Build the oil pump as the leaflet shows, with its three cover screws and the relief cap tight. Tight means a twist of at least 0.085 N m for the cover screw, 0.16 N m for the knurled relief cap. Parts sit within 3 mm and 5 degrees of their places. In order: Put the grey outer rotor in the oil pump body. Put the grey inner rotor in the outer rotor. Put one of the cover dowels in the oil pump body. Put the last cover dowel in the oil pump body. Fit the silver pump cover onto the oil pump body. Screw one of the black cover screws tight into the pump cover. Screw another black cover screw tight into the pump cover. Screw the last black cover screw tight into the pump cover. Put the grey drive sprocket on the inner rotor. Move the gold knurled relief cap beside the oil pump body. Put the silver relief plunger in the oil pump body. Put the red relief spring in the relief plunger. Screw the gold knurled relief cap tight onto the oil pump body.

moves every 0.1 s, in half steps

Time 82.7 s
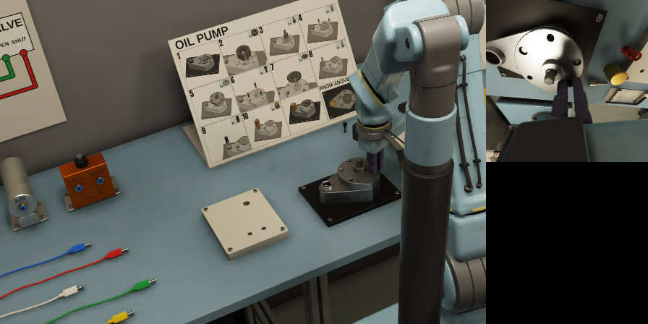C538 R543727528500600501578499562009e559615476

R497502504500608500500
R499502506500610500500
R499502506500610500500
R501502506500612500500
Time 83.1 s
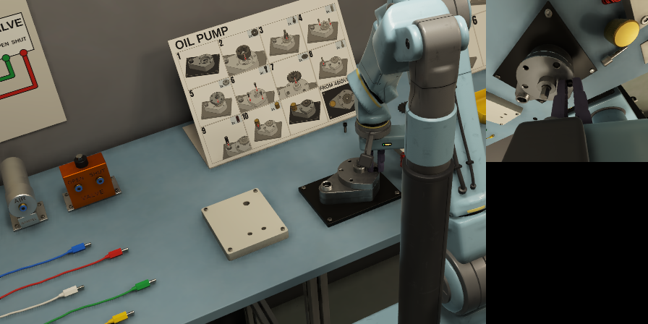C538 R543727529501600501599500484009e554615475

R501502504500612502500
R501502504500610502500
R503502505500612500500
R503502505500612500500
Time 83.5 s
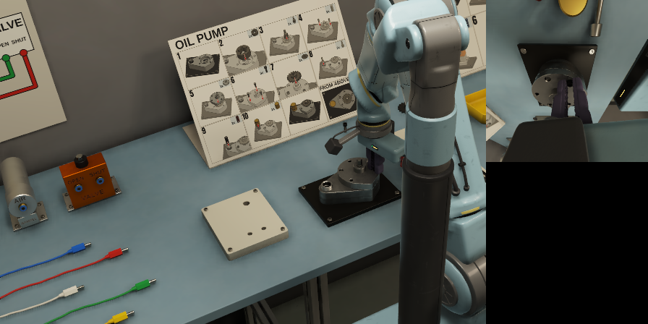C538 R544727529500600501552501414009e549616475

R504502503500612500500
R504502503500614500500
R504502503500614500500
R504502501500616500500
